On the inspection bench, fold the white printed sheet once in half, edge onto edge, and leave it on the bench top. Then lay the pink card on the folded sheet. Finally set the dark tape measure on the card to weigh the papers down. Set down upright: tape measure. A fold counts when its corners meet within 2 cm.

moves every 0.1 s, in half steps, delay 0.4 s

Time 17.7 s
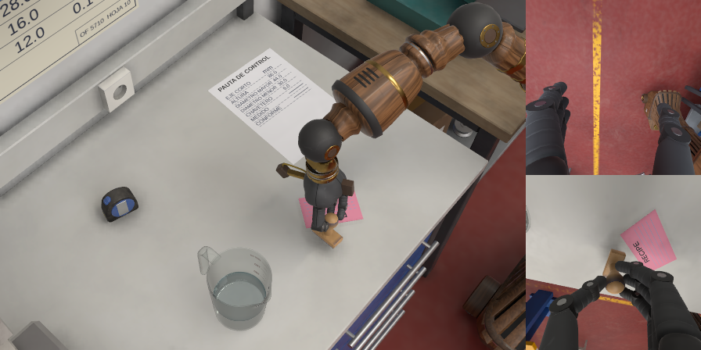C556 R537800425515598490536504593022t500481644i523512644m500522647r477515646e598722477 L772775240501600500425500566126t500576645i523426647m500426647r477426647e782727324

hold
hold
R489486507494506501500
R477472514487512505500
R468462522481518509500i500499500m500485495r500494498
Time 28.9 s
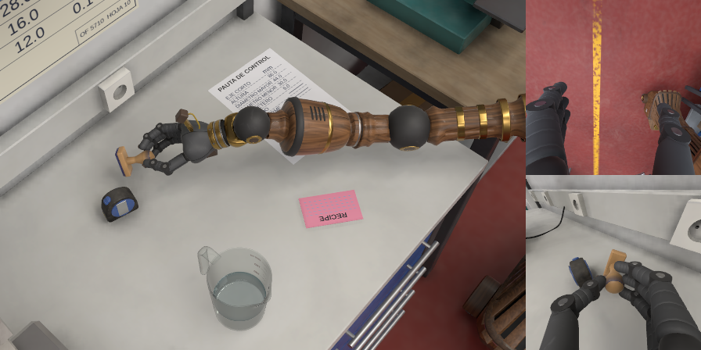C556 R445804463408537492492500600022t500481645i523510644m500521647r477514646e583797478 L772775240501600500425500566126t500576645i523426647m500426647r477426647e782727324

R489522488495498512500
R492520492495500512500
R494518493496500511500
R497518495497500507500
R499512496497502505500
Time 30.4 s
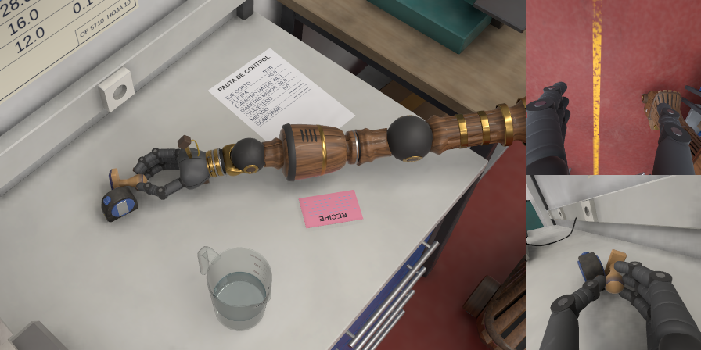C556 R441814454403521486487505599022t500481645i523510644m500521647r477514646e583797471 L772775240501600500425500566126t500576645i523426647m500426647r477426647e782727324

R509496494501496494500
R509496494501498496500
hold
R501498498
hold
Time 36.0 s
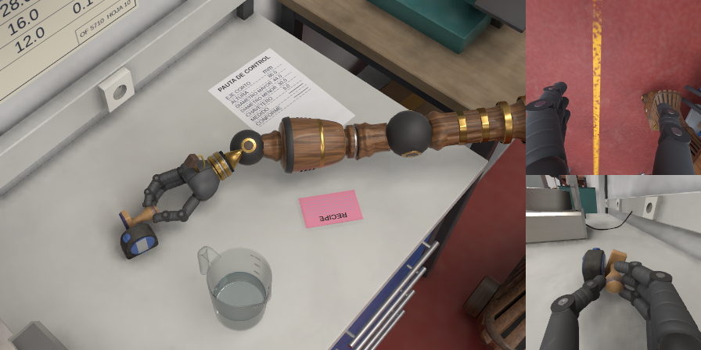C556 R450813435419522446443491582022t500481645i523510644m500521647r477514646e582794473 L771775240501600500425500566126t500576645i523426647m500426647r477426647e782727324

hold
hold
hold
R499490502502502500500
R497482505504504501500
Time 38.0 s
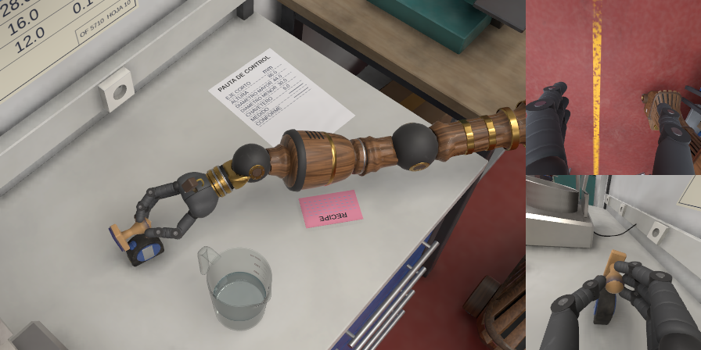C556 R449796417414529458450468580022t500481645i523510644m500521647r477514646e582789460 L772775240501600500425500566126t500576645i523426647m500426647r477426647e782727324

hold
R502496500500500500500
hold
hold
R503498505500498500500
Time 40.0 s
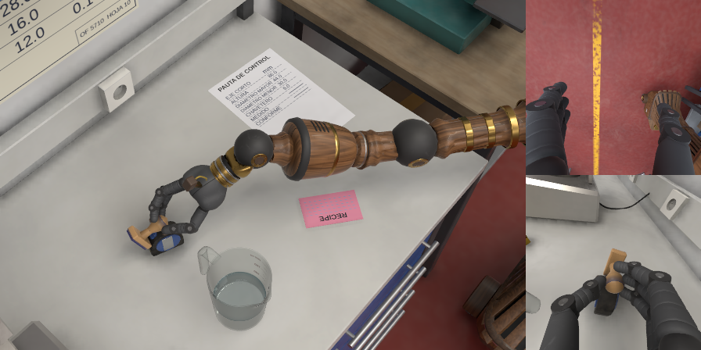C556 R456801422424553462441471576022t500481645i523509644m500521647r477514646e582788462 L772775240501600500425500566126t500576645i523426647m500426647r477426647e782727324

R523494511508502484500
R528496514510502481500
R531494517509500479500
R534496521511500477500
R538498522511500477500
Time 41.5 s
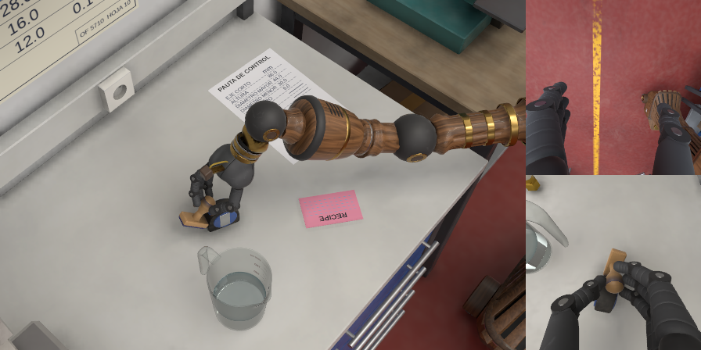C556 R480801434455587478433483572022t500481645i523509644m500521647r477514646e582787464 L771775240501600500425500566126t500576645i523426647m500426647r477426647e782727324

R512500505501500498500
R505500503501500498500
hold
hold
R495496497
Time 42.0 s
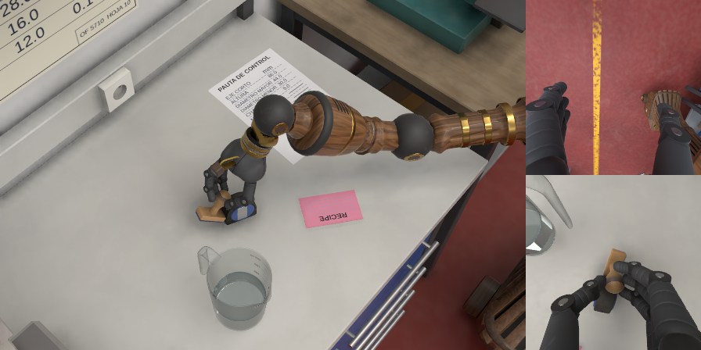C556 R485801437459589480431485571022t500481645i523509644m500521647r477514646e582790468 L771775240501600500425500566126t500576645i523426647m500426647r477426647e782727324

R491492496
R488486495
R488480495
R493474496
R496474499
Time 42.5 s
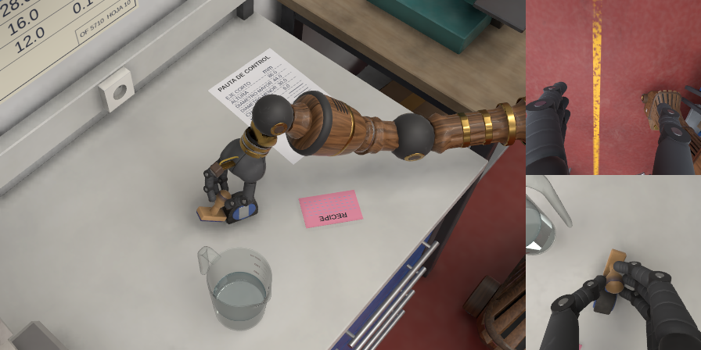C556 R485801437460590481431485571022t500481645i523509644m500521647r477514646e582789467 L771775240501600500425500566126t500576645i523426647m500426647r477426647e782727324

R498484500
R500494500
hold
hold
hold
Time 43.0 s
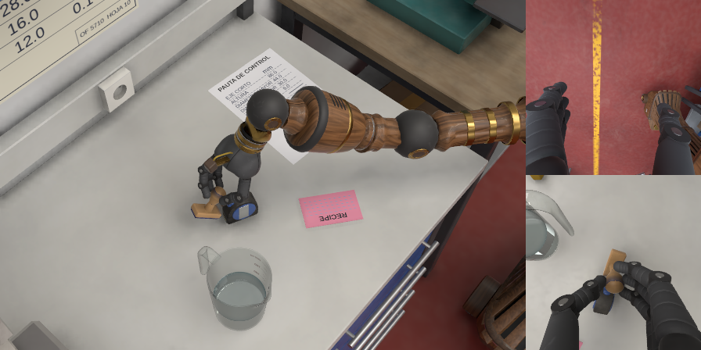C556 R483795436460590481431485571022t500481645i523509644m500521647r477514646e581782463 L772775240501600500425500566126t500576645i523426647m500426647r477426647e782727324

R502492500 L500494500
R500484500e500488500 L500486500e500488500
R500478500e500480502 L500478500e502476500
R500470502e500472502 L502468501e502466501
R500462502e500464502 L502462501e502462500
R500452502e500456500 L500454502e500458500
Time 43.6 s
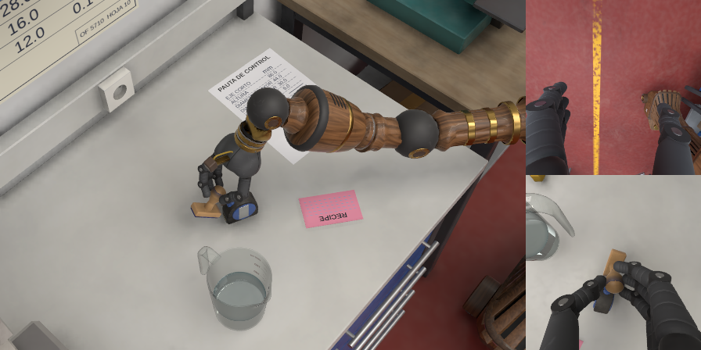C556 R483794435460590481431485571022t500481645i523509644m500521647r477514646e581781463 L771774240501600500425500566126t500576645i523426647m500426647r477426647e782727324

R500446500e500450498 L500448500e496458499
R500450500e500452498 L500450500e496458499
R502456500e500460500 L500458500e500458500
R502456500e500460500 L500458502e500458500
R500456500e500458500 L500456502e500458500
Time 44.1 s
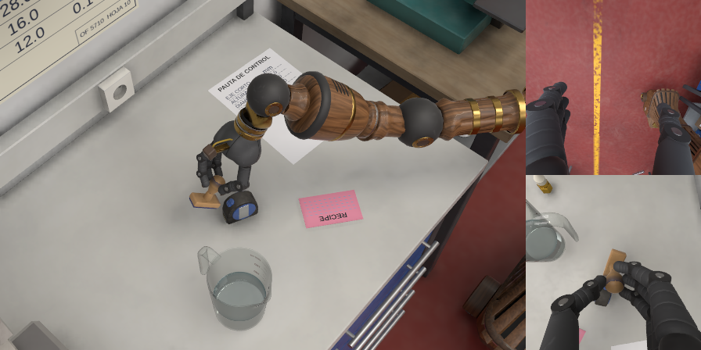C556 R483782436460590481431485571022t500481645i523509644m500521647r477514646e581768462 L772762240501600500425500566126t500576645i523426647m500426647r477426647e782715324

R500460502e500460500 L500458500e500460500
R500460502e500462502 L500460500e500460500
R500460500e500462502 L500460500e500460500
R500458500e500460500 L502458500e500460500
R500458500e500460500 L502460501e500460500
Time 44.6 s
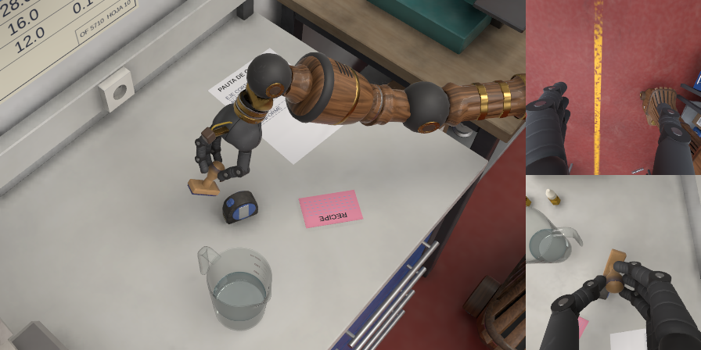C556 R483772435460590481431485571022t500481645i523509644m500521647r477514646e581759462 L771752240501600500425500566126t500576645i523426647m500426647r477426647e782706324

R500460500e500462500 L500462502e502460501
R500458500e500462500 L500458500e500460500
R500458502e500462502 L500458500e500460500
R500458502e500460500 L500460500e500460500
R500458502e500460500 L502458501e500460500
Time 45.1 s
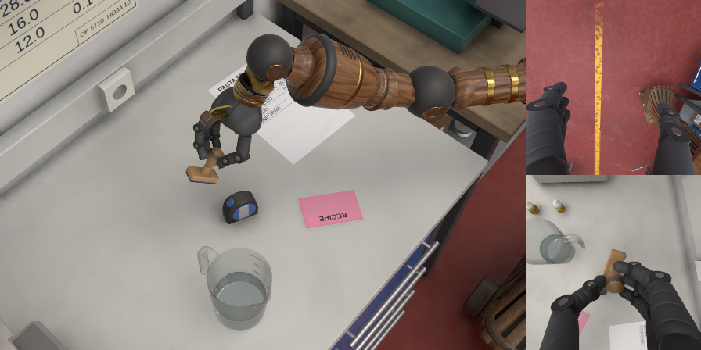C556 R483761435460590481431485571022t500481645i523509644m500521647r477514646e581748462 L772741240501600500425500566126t500576645i523426647m500426647r477426647e781695324

R502460500e500462500 L502460501e500460500
R502460500e500464500 L500460500e500460500
R500460500e500462500 L500460500e500460500
R500458500e500460500 L500458500e500460500
R500458500e500460500 L500460502e500460500
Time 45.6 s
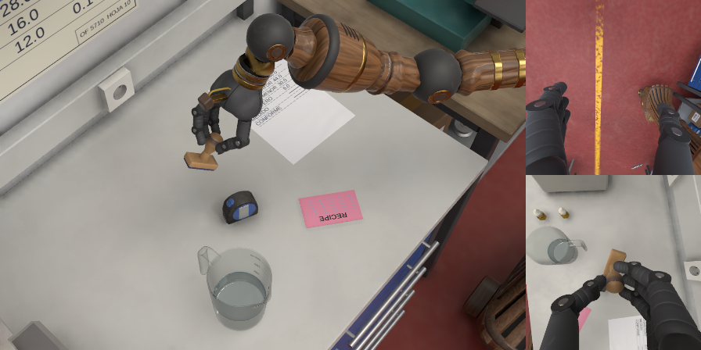C556 R483749436460590481431485571022t500481645i523509644m500521647r477514646e581736462 L772729240501600500425500566126t500576645i523426647m500426647r477426647e781683324

R500458502e500462500 L500460502e500460500
R500460502e500464502 L502462500e500462500
R500460500e500462500 L502460500e500460500
R500462500e500464502 L500462500e502460501
R500468500e501470504 L500468502e506460501
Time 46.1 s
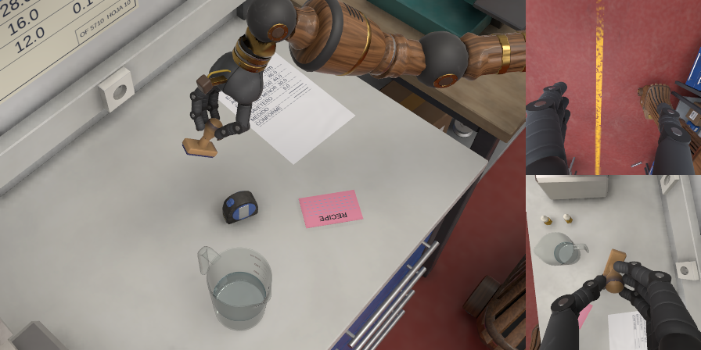C556 R483738435460590481431485571022t500481645i523509644m500521647r477514646e581725462 L771718240501600500425500566126t500576645i523426647m500426647r477426647e781672324

R500478502e501478504 L500478502e506470501
R500486502 L500488500e502484500
R500494500
hold
hold
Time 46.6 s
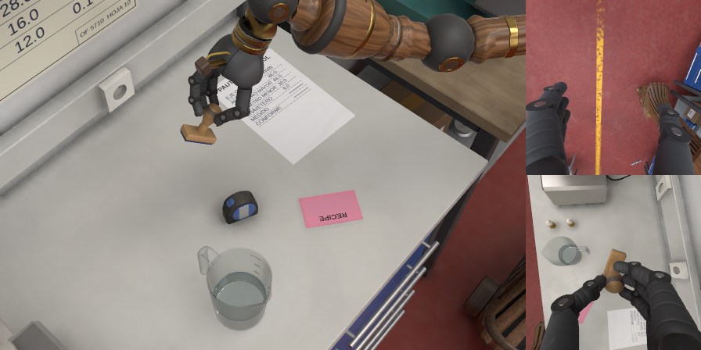C556 R483729435460590481431485571022t500481645i523509644m500521647r477514646e581715463 L771709240501600500425500566126t500576645i523426647m500426647r477426647e782661324

hold
hold
R515512501496512499500
R528530495489526498500
R538552487486532493500m500483494r500494498
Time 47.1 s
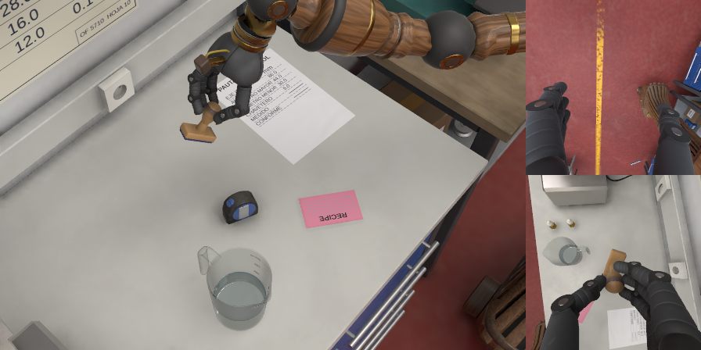C556 R483728435460590481431485571022t500481645i523509644m500521647r477514646e581714463 L771708239501600500425500566126t500576645i523426647m500426647r477426647e782659324

R546564479485536489500t500516493i500499499m500482493r500493497
R554572475486536485500t500514495m500483494
R558576474486532483500t500516494i500499500m500482494
R558576478488530482500t500518493i500499500m500481493r500492497
R559576480491528480500t500519492i500498500 L502498501
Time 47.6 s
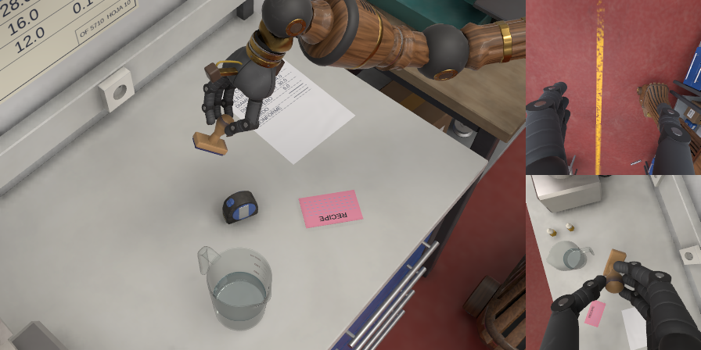C556 R489736433459589482446493584022t500481645i523509644m500521647r477514646e582726467 L771708240501600500425500566126t500576645i523426647m500426647r477426647e782659324

R559576480492528477500
R559576480494528477500m500480493
R559576480494526477500t500516493i500501500m500481493r500493497
R561576481496526476500t500515494m500482493
R560574484498526476500t500513495i500503501m500483494r500495498
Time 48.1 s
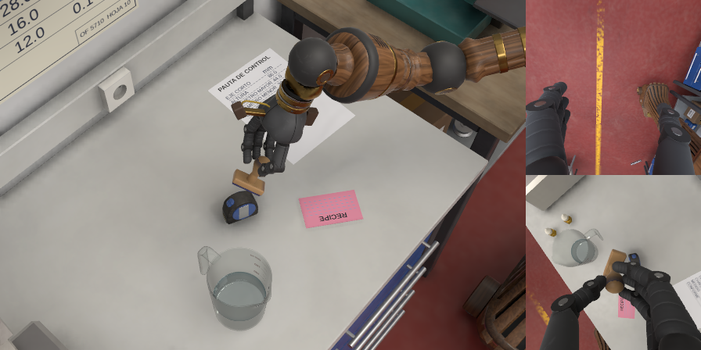C556 R505758427469594483474509596021t500481645i523508643m500521647r477514646e588744474 L772708240501600500425500566126t500576645i523426647m500426647r477426647e782659324

R559574482500526475500t500512495
R561574481502526475500
R561572481504526474500
R560570484506526474500m500484494
R555566483506524474500
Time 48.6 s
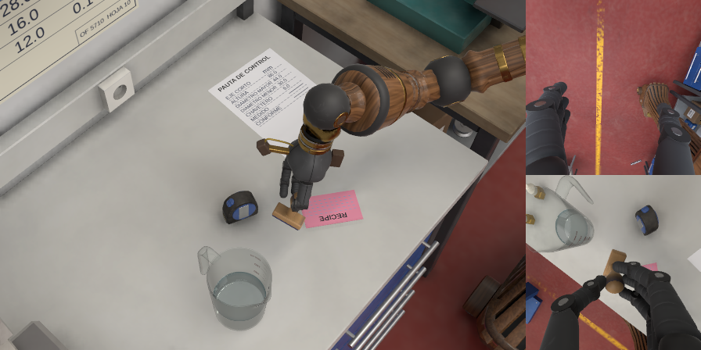C556 R522779422486598486502515599021t500481645i523509644m500521647r477514646e594755476 L772708240501600500425500566126t500576645i523426647m500426647r477426647e782659324

R543552484506520480500
R529536485505514486500
R518522490504508491500
R509510494503504493500
R504504499
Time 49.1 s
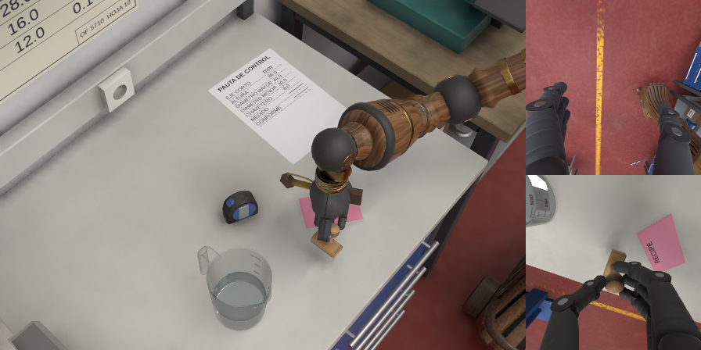C556 R539800416508599492530505595022t500481645i523510644m500520647r477514646e601765470 L772708240501600500425500566126t500576645i523426647m500426647r477426647e782659324

hold
hold
R500498500
hold
R498506499501500498500
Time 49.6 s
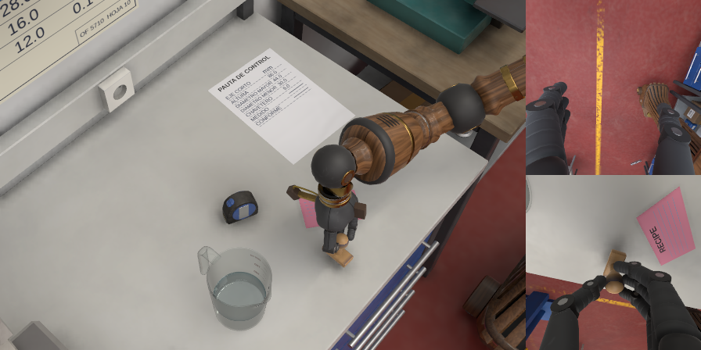C556 R542804415513599493534502594022t500481645i523510644m500520647r477514646e602766467 L772708240501600500425500566126t500576645i523426647m500426647r477426647e782659324

R496514499503500495500
R498514499501500496500
R498512499501500496500
R498510500
R500506500501500498500
hold
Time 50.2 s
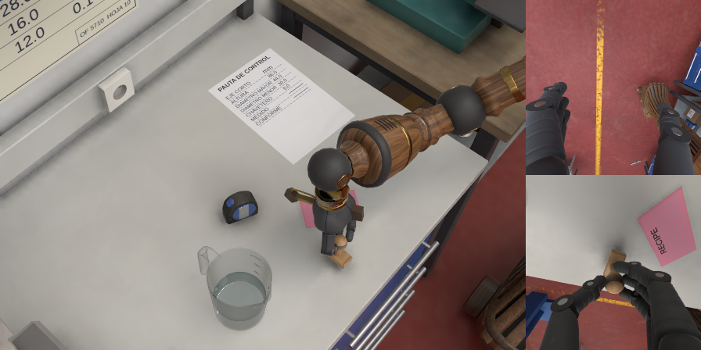C556 R541806414516599495534500594022t500481645i523510644m500520647r477514646e602765466 L772708240501600500425500566126t500576645i523426647m500426647r477426647e782659324

hold
hold
Rt500510497i500505502m500487496r500500501
Rt500496503i500520506m500503502r500518506
Rt500469506i500562502m500525504r500558501
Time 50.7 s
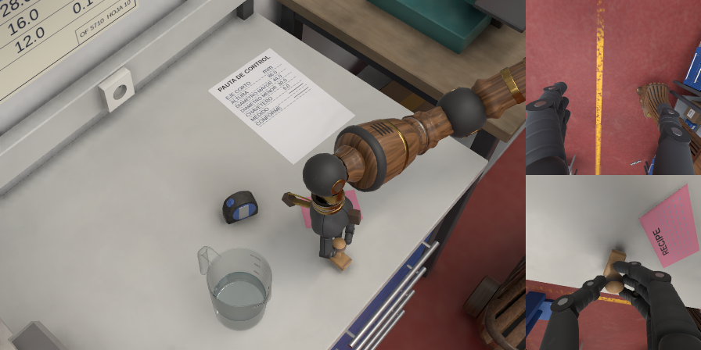C556 R541808414518598495534498594022t500481645i523510644m500520647r477514646e601765464 L772708240501600500425500566126t500576645i523426647m500426647r477426647e782659324

R500500500t500451502i500581487m500541503r500579486
Rt500455499i500565483m500546498
Rt500467495i500538481m500533495r500537481
Rm500517495r500517488
Rt500490496i500508493
Rt500493497
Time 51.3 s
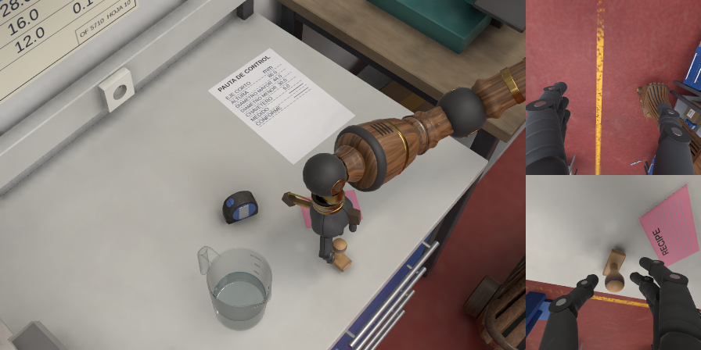C556 R541808414518598495534498594064t500459651i523562650m500541652r477563650e601765464 L772708240501600500425500566126t500576645i523426647m500426647r477426647e782659324

R500484502499500504500t500504498m500492499
R502458501496500509500t500510499m500488500r500501499
R500436508493498514500t500511500m500489500
R496426519492492516500t500509499m500489499
R488444544491482514500t500507500m500489500
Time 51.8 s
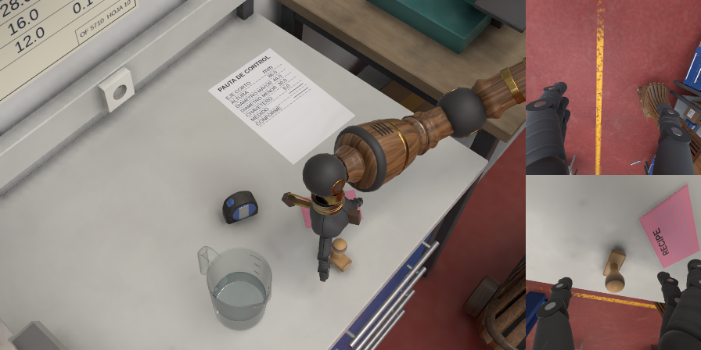C556 R541807414517598495534498594126t500426646i523601630m500573647r477602630e601765464 L772708240501600500425500566126t500576645i523426647m500426647r477426647e782659324

R477480577494468510500t500506500m500489500
R470506598497460505500t500506500m500488500
R465516605499458502500t500507500m500488500
R465520605499458502500t500508499m500495500
R469520602499456504500t500508499m500495500
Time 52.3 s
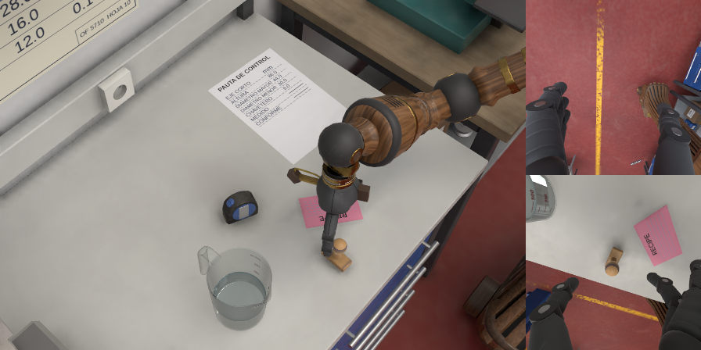C556 R539793421505599490524509597096t500440645i523602629m500554647r477603629e599763480 L772708239501600500425500566126t500576645i523426647m500426647r477426647e782659324

R469518602501456504500t500509500
R467518604501458504500t500509500
R467518604499458504500t500500501m500495500r500499501
R467520604499456504500t500503500i500499502m500489499r500496504
R469520602500456502500i500501500m500501500r500501500
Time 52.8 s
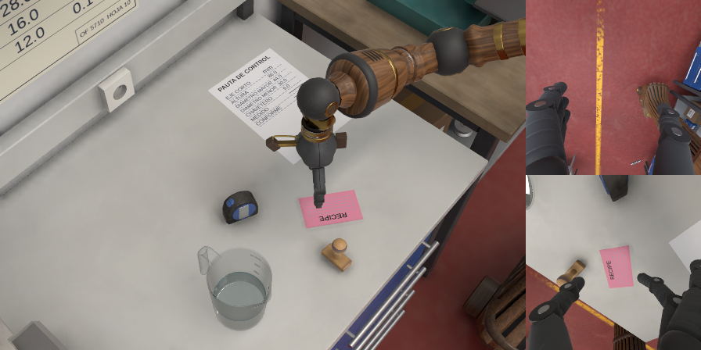C556 R530798449506599491483510598075t500450645i523602629m500542647r477603629e598753502 L771708240501600500425500566126t500576645i523426647m500426647r477426647e782659324

R470518598500458502500m500503500r500501499
R474514582501464504500t500500499m500504500
R480510562501474504500t500503500m500502500
R489506540500484502500r500502498
R496502517
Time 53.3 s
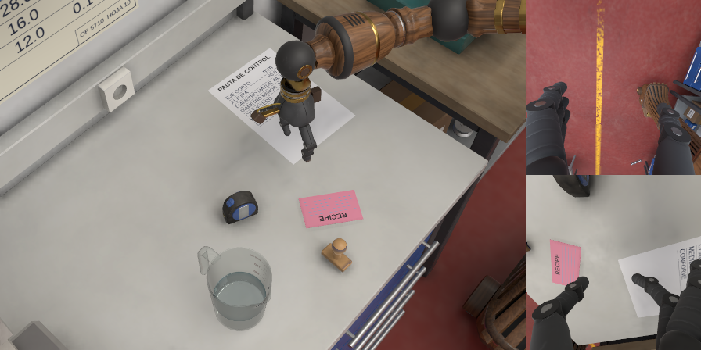C556 R522802475506600492448510585063t500454645i523603629m500535646r477601631e598746512 L772708240501600500425500566126t500576645i523426647m500426647r477426647e782659324

Rm500501500r500503497
hold
hold
hold
R500518498
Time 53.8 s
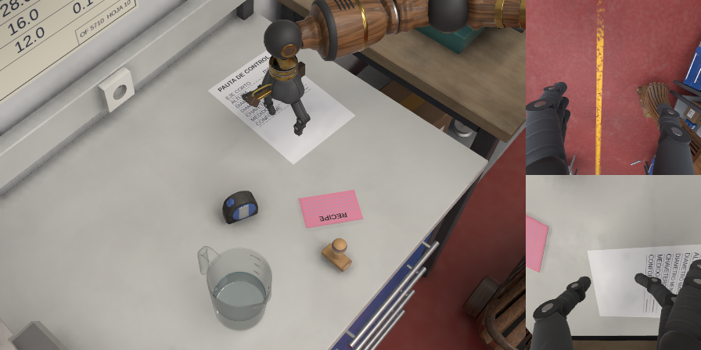C556 R517805490506600493431509572064t500457645i523603629m500540647r477601631e597743514 L772708240501600500425500566126t500576645i523426647m500426647r477426647e782659324

R499538496
R499550494
R497552497
R500546498
R500532498
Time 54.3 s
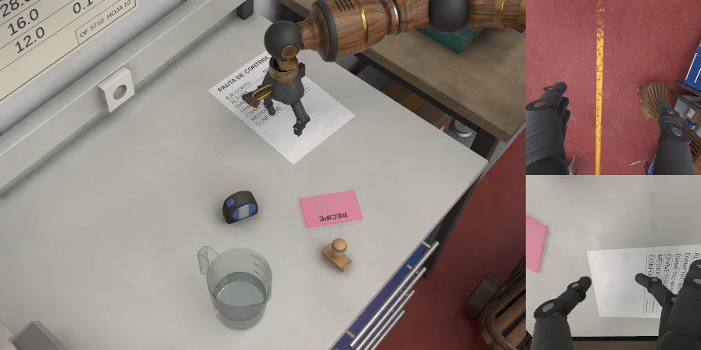C556 R517808490506600494432509572064t500458645i523603629m500540646r477601631e597745512 L772708240501600500425500566126t500576645i523426647m500426647r477426647e782659324

R500524500
R502520501
R502514500
hold
hold
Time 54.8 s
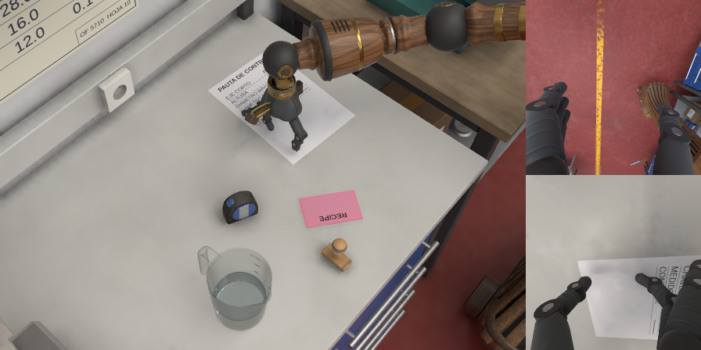C556 R517819489506600494432509572064t500458645i523603629m500540646r477600631e597749506 L771708240501600500425500566126t500576645i523426647m500426647r477426647e782659324

hold
R493504479
R487504456m500501502
R484504442
R485504438
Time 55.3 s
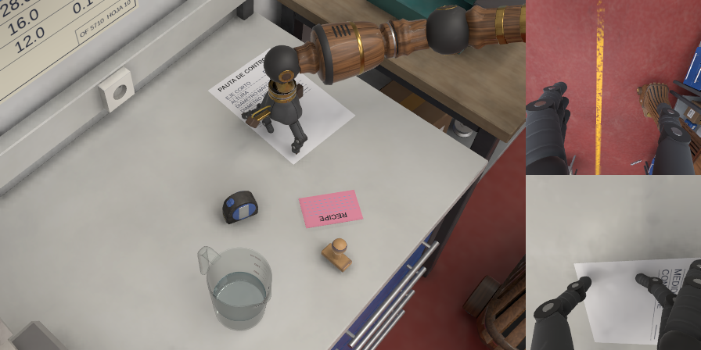C556 R517821489505600494431507572065t500458645i523603629m500540646r477600631e598750506 L772708240500600500425500566126t500576645i523426647m500426647r477426647e782659324

R485506438
R484506440
R485506446m500498501
R489502455
R494486475m500498500
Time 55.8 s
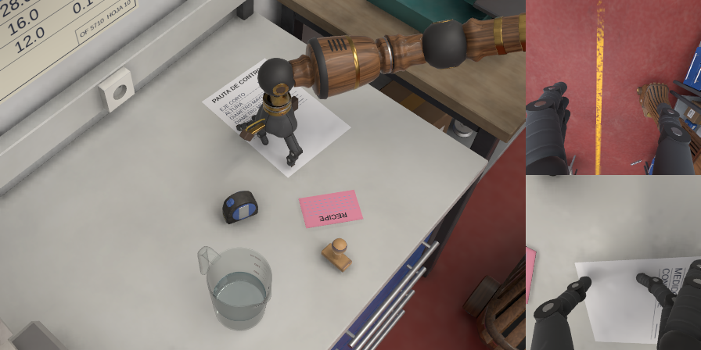C556 R514821478505600494432508573066t500458645i523603629m500542647r477600631e594752495 L772708240500600500425500566126t500576645i523426647m500426647r477426647e782659324

R498470499m500498500
R499460531500500502500m500499499
R501462557503502503500
R500470576503500503500m500501500
R500480584503500503500m500501500
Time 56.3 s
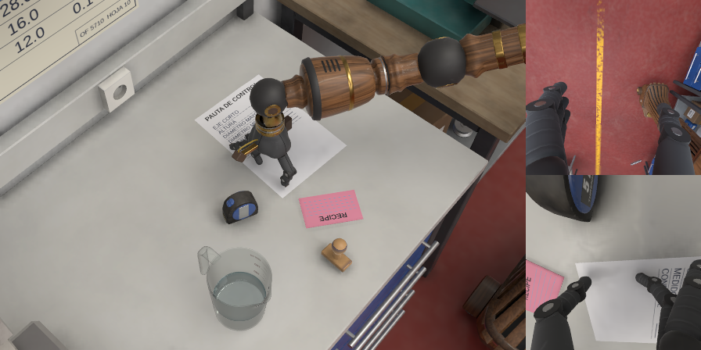C556 R510820466506600494432508572065t500458645i523603629m500541648r477600631e591749483 L772708239501600500425500566126t500576645i523426647m500426647r477426647e782659324

R499484581503500503500
R498486570503500503500
R498490554503500503500
R501492539502500501500
R501496520
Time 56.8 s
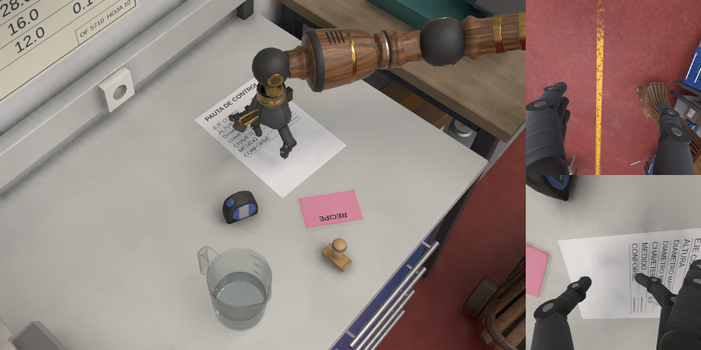C556 R510811484502600497432504573064t500458645i523603629m500540647r477600631e593747500 L772708240501600500425500566126t500576645i523426647m500426647r477426647e782659324

hold
R500500500
hold
R500502500
R501522504
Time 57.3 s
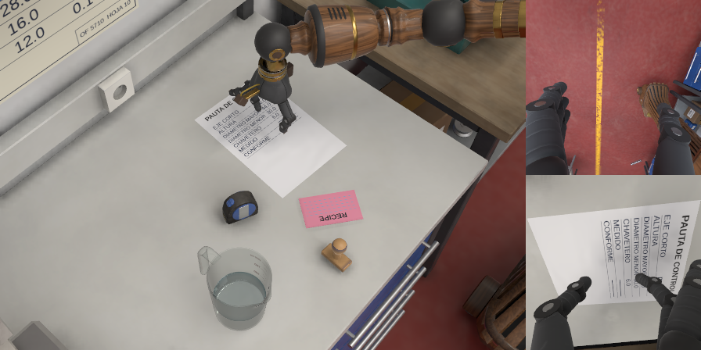C556 R510809495501600499432501573065t500458645i523603629m500540647r477600631e594745505 L772708240501600500425500566126t500576645i523426647m500426647r477426647e782659324

R499542506500498500500
R499548504
R499544502
R498536500
R500526502
